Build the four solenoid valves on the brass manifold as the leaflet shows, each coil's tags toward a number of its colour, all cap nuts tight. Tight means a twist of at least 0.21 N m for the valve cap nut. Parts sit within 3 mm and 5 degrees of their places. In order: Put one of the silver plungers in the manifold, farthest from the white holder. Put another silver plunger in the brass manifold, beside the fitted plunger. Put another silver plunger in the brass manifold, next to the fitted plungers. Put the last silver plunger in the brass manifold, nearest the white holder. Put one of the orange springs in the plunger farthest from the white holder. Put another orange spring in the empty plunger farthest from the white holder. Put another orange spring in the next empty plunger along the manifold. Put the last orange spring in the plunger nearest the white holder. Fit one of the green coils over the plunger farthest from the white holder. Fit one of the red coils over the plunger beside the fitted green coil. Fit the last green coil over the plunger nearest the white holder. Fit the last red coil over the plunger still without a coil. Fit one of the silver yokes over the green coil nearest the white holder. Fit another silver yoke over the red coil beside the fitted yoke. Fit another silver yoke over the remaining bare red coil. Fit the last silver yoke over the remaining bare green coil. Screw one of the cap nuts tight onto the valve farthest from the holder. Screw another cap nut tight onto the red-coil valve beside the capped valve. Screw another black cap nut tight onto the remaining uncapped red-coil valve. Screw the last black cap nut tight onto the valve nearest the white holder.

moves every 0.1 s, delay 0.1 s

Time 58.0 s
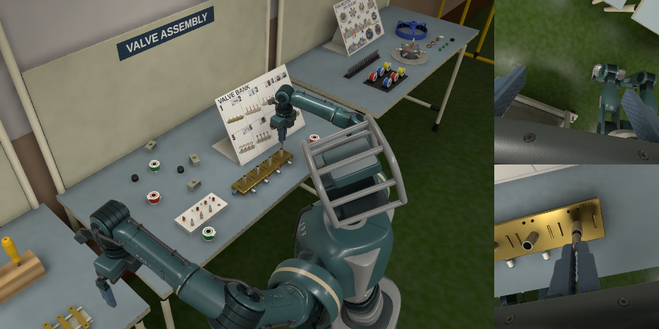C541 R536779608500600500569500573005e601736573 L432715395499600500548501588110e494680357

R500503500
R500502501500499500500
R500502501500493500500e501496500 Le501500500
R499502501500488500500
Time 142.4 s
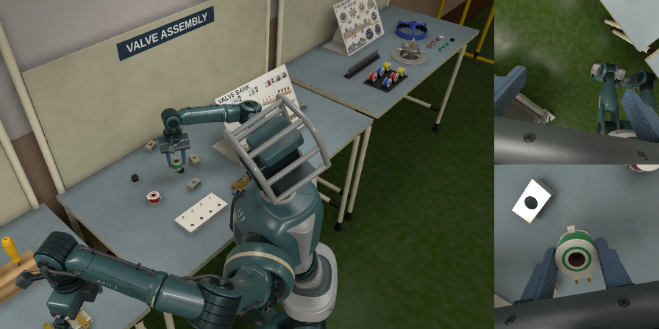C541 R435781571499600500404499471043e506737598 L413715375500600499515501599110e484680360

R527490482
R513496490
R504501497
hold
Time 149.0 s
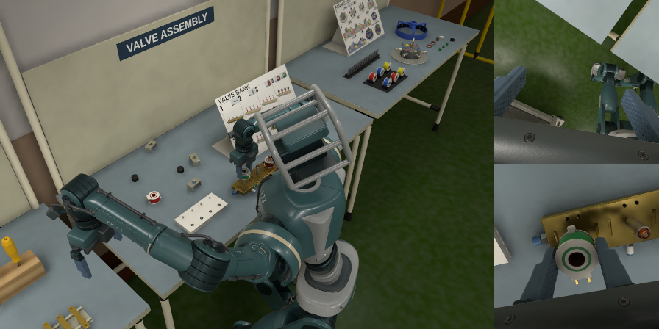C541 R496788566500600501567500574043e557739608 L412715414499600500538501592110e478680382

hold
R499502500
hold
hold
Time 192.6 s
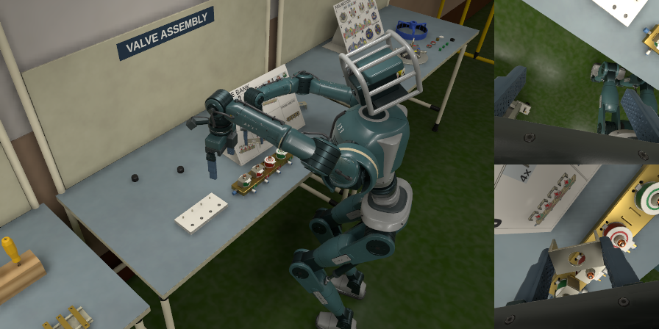C541 R506776601500600500599500511052e558737653 L481715498499600499539501592110e547680466

hold
hold
hold
hold
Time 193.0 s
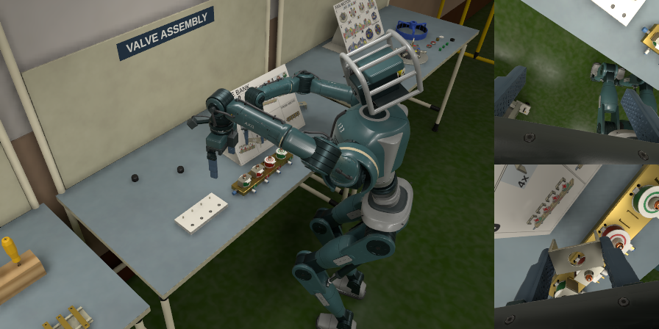C541 R506776601500600500599500511052e558737653 L481715498499600500539501592110e547680466

hold
R508502496500485500500e502495504
R518505491500470500500e503493507
R531509485500462500500e505500508
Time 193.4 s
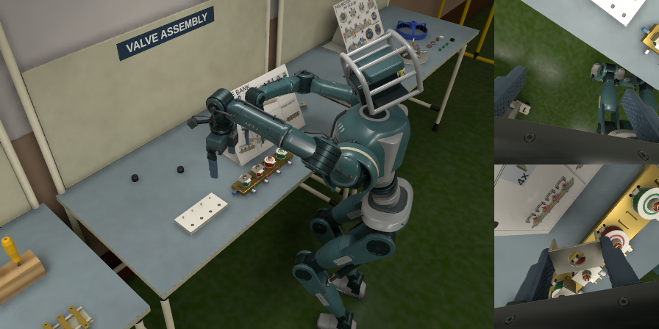C541 R509777600500600500596500526052e559735655 L481715498499600500539501592110e547680466

R539514480500460499500e505506508
R534518483500468499500
R522519489499480499500
R510514495499491499500
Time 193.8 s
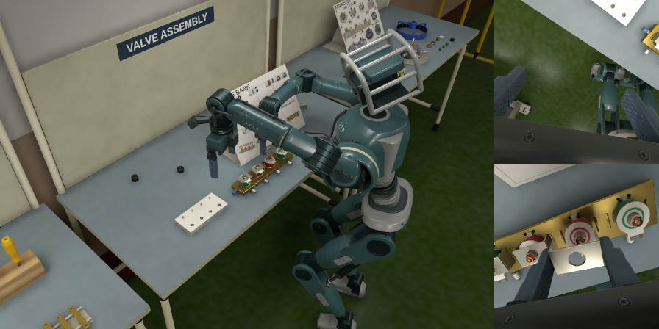C541 R522782593500600500574500568052e560738657 L481715498499600500539501592110e547680466

R503507498500498500500
hold
R500500500500500500500
hold
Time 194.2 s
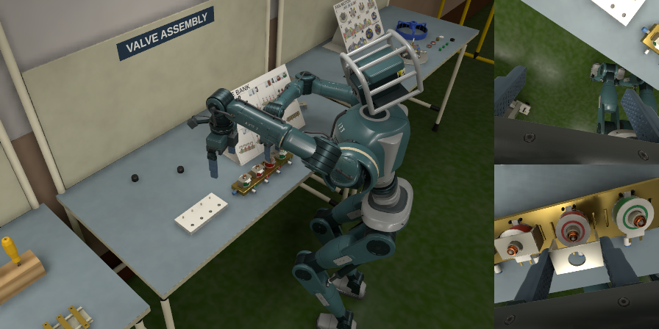C541 R524786592500600500568500573052e561740657 L481715498499600500539501592110e547680466

hold
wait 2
R499500500
hold
hold
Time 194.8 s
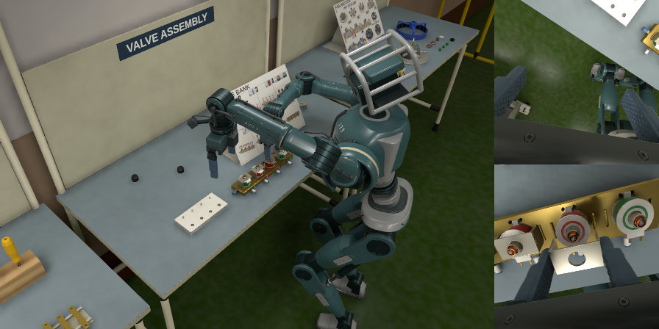C541 R524786592500600500568500573052e561740657 L481715498499600500539501592110e547680466

hold
R499495501
R497492502
R496494503
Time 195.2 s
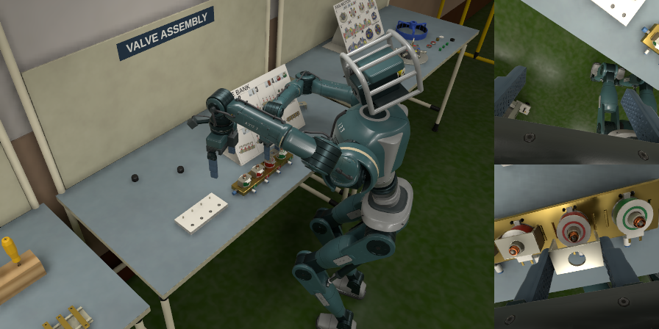C541 R523785592500600500568500573052e561739657 L481715498499600500539501592110e547680466

R495499503
R495504503
R497508503
hold
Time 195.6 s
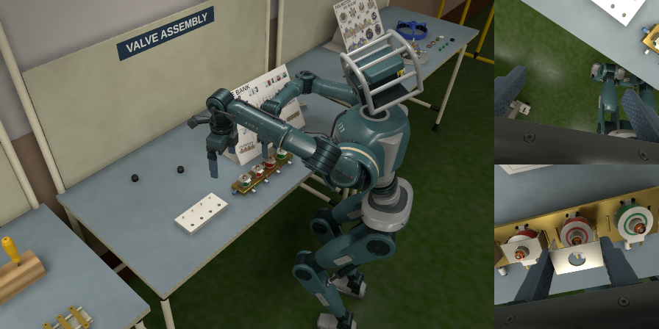C541 R522786594500600500568500573052e561740657 L481715498499600500539501592110e547680466

hold
hold
R499507500
R499514500
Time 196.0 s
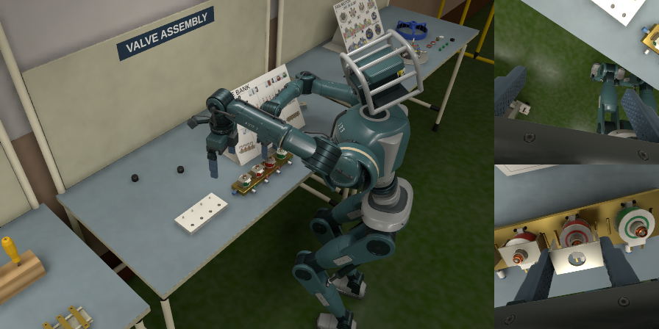C541 R522787594500600500568500573052e561741657 L481715498499600500539501592110e547680466

R500515500
R500512500
R500507500
R499504501
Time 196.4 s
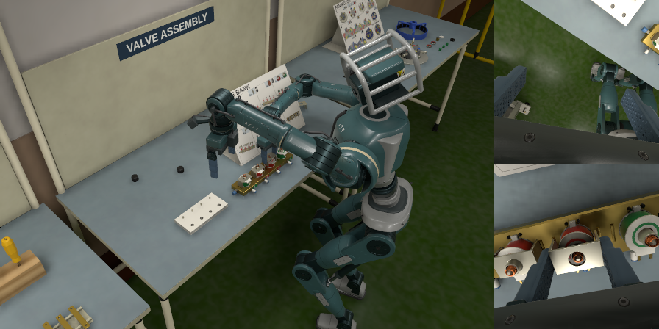C541 R521793594500600500568500573052e561744657 L481715498499600500539501592110e547680466

R499502500
R500501499
R501501498
R502501499
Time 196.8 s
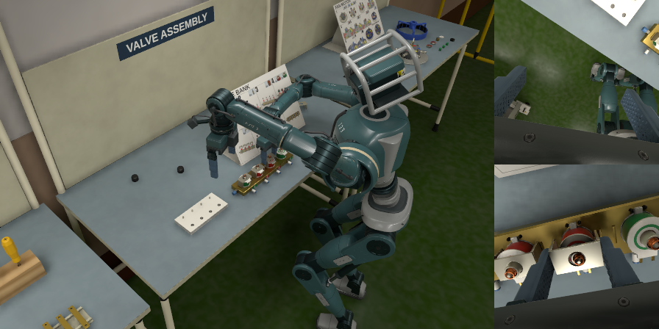C541 R521793594500600500568500573052e561744657 L481715498499600500539501592110e547680466

R502501500
R501501502
R500502501
R499503500
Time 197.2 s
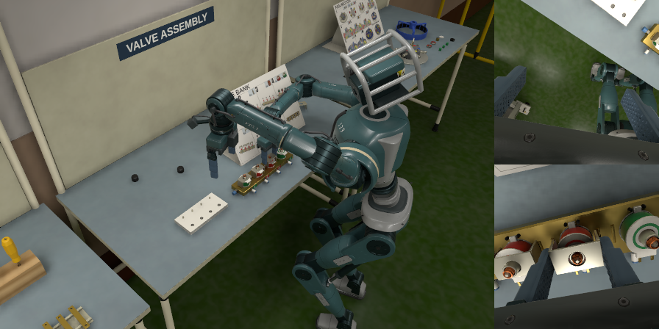C541 R522793594500600500568500573052e561744657 L481715498499600500539501592110e547680466

hold
hold
R500500500
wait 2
R500503500
R500505500
